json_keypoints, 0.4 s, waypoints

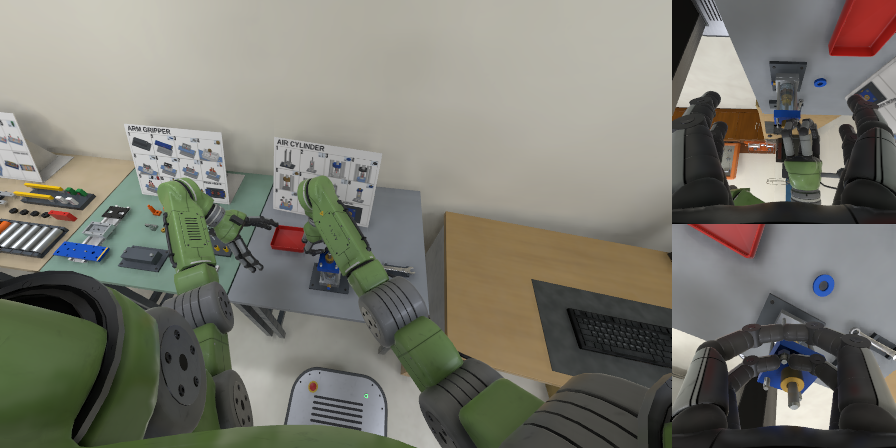R 498 114 149, 0 0 -100, 49 -87 0, 0, tips 18 -5 129, 18 5 129, -18 12 131, -18 -12 131. L 449 281 201, 0 -65 -76, 100 0 0, 126, tips 18 74 147, 18 -74 147, -18 -74 147, -18 74 147. Base. Camera 106 12 835, 58 8 -81, 14 -99 0
{"right": {"points": [498.0, 114.7, 269.1, 493.4, 123.1, 149.1, 503.2, 105.6, 149.1], "thumb": [18.4, -4.9, 128.6], "index": [18.4, 4.8, 128.7], "middle": [-18.4, 11.6, 131.0], "ring": [-18.4, -12.0, 130.6]}, "left": {"points": [449.7, 358.1, 293.1, 522.3, 280.5, 201.3, 376.2, 280.9, 201.5], "thumb": [18.4, 74.0, 146.6], "index": [18.4, -74.1, 146.5], "middle": [-18.4, -74.1, 146.5], "ring": [-18.4, 74.1, 146.5]}, "base": [0.0, 0.0, 0.000]}

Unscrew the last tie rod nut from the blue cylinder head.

{"right": {"points": [489.9, 122.1, 269.5, 480.9, 127.0, 149.5, 499.2, 118.0, 149.5], "thumb": [18.4, 11.8, 114.8], "index": [18.4, -21.2, 105.9], "middle": [-18.4, -20.3, 104.1], "ring": [-18.4, 19.2, 104.7]}, "left": {"points": [449.6, 358.2, 293.2, 522.5, 280.5, 201.5, 376.4, 281.5, 201.0]}, "base": [0.0, 0.1, 0.000]}
